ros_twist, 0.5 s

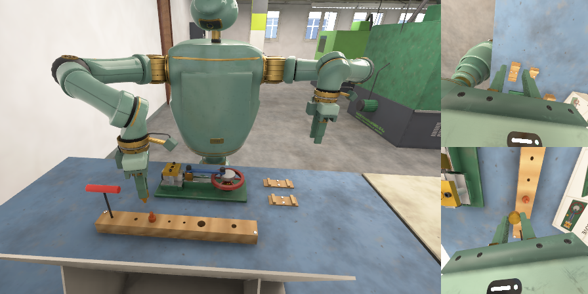R 521 -224 113, 1 0 -100, 99 14 1, 24. L 383 301 183, 0 0 -100, 99 -17 0, 34. Base. Camera 982 -75 473, -88 10 -46, 10 99 2

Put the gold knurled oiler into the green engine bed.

right_twist: {linear: {x: -0.162, y: 0.156, z: 0.065}, angular: {x: 0.00, y: 0.00, z: 1.97}}
right_gripper: {position: 0.016}
left_twist: {linear: {x: 0.000, y: 0.000, z: 0.000}, angular: {x: 0.00, y: 0.00, z: 0.00}}
left_gripper: {position: 0.034}
cmd_vel: {linear: {x: 0.000, y: 0.000}, angular: {z: 0.000}}
